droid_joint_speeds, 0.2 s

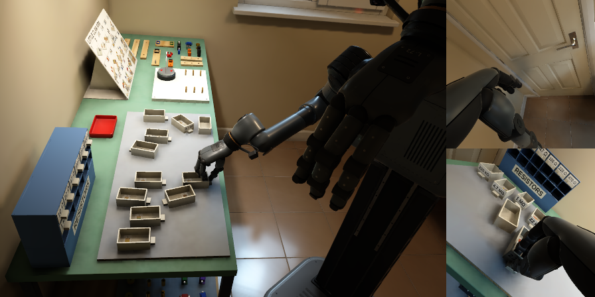R joints -44 27 4 129 2 -49 40, 340 -438 38, 9 -5 -100, 89 -45 10, 2, tips 17 36 123, 24 55 124, 6 55 125, -13 40 67. L joints 106 52 -58 91 80 -98 61, 603 60 581, 0 0 -100, -100 0 0, 96, tips 17 13 122, 29 -106 123, 6 -107 125, -18 -107 121. Torso joints 701. Camera 923 182 812, -57 -55 -61, -75 65 11

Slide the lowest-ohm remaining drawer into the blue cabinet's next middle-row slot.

[-0.05, 0.07, 0.09, 0.18, 0.11, -0.14, -0.01, 1.00, 0.005, -0.011, 0.000, -0.001, 0.009, 0.000, 0.000, 0.006, 0.000, 0.000, 0.000, 0.000, 0.00, 0.00, 0.00, 0.00, 0.00, 0.00, 0.00, 0.00, 0.000, 0.000, 0.000, 0.000, 0.000, 0.000, 0.000, 0.000, 0.000, 0.000, 0.000, 0.000, 0.000]
